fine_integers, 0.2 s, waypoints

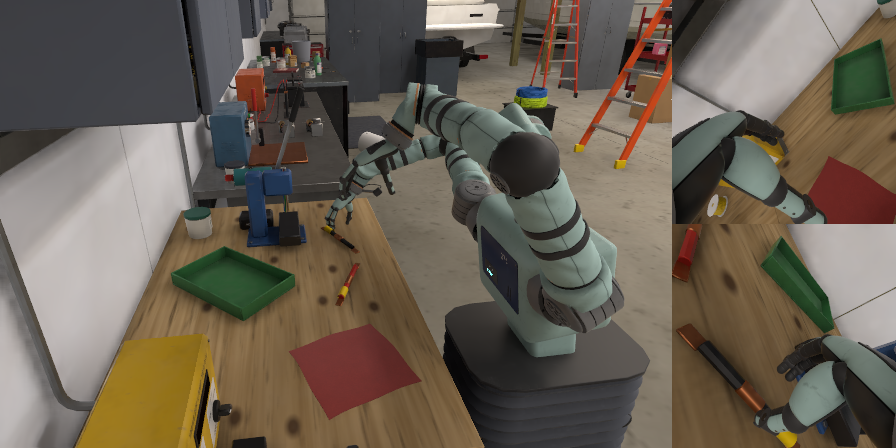R 404 -544 61, 6 -9 -99, 90 44 2, 46, tips 13 10 105, 18 68 105, 3 69 105. L 403 -35 373, 0 0 -100, -100 0 0, 81, tips 13 10 103, 18 -89 104, 3 -90 105. Camera 566 845 727, -10 -90 -43, -99 12 -3
40415,-54371,6071,16087,25813,-588,4562,1274,1018,10452,1772,6811,10548,345,6869,10510,40315,-3461,37333,-22171,22192,-10,8060,1273,1031,10332,1781,-8902,10426,342,-8951,10525

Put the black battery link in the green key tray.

40610,-54514,4271,16207,25759,-598,3633,1274,1617,10452,1772,6311,10548,345,6069,10510,40369,-3445,37322,-22179,22195,-7,8060,1273,1031,10332,1781,-8902,10426,342,-8951,10525
